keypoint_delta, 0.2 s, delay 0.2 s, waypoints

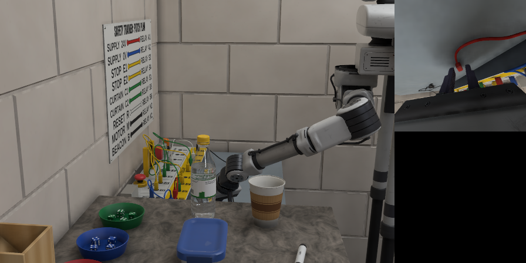R 40 616 1465, -33 74 58, -87 0 -49, 25. Base. Camera 641, 0 25 97, 100 0 0

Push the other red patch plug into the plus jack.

R498507504501500499501500499 B500500500
